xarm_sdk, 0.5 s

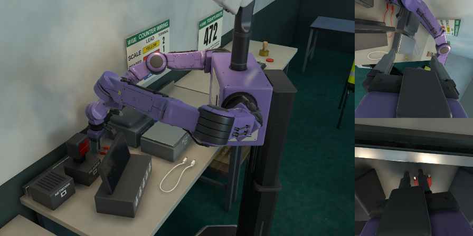R 646 -126 29, 11 -4 -99, -28 -96 0, 24. L 476 117 420, -3 -79 -61, -22 -59 77, 94. Base. Camera 323 1187 992, -3 -85 -52, -100 3 1
right.set_servo_cartesian([646.5, -126.1, 28.7, 179.8, -6.6, -16.5])
right.set_gripper_position(217)
left.set_servo_cartesian([475.8, 116.9, 419.9, 128.4, -8.9, -9.3])
left.set_gripper_position(850)
base.move(0.0, 0.0, 0.0)

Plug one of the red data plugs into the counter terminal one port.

right.set_servo_cartesian([647.1, -126.3, 16.5, 180.0, -7.0, -16.6])
left.set_servo_cartesian([475.8, 116.9, 419.9, 128.3, -8.9, -9.3])
